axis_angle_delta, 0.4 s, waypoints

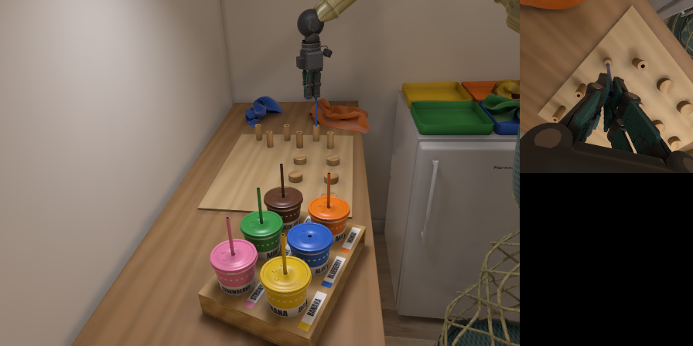R 703 -466 998, 0 0 -100, -47 88 0, 5. Camera 555 854 1438, 23 -84 -49, -97 -22 -8

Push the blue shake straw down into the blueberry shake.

position: 0.1 -0.1 4.4; rotation: -0.45 -0.32 0.84 0.3; gripper: 0.0
